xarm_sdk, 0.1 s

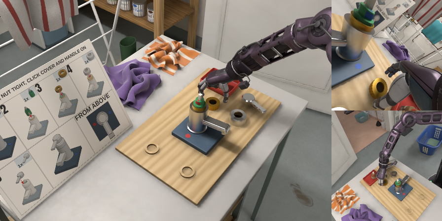R 384 -600 912, 0 0 -100, 98 -18 0, 64, tips 13 1 105, 20 78 105, 6 77 105, -8 34 55, -18 33 50. Base. Camera 427 247 1683, 9 -70 -71, -99 -14 1
arm.set_servo_cartesian([384.1, -600.5, 911.5, -179.9, 0.1, 79.5])
arm.set_gripper_position(676)
arm.move_thumb(13.0, 0.8, 104.8)
arm.move_index(20.0, 77.6, 105.2)
arm.move_middle(5.6, 77.4, 105.3)
arm.move_ring(-8.0, 33.8, 55.0)
arm.move_little(-18.1, 32.9, 50.2)
base.move(0.0, 0.0, 0.0)

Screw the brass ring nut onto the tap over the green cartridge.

arm.set_servo_cartesian([383.5, -600.1, 895.7, -180.0, 0.0, 79.5])
arm.set_gripper_position(677)
arm.move_thumb(13.0, 0.9, 104.8)
arm.move_index(20.1, 78.3, 105.1)
arm.move_middle(5.5, 76.9, 105.2)
arm.move_ring(-8.0, 33.8, 55.1)
arm.move_little(-17.9, 32.9, 50.2)
base.move(0.0, 0.2, 0.0)
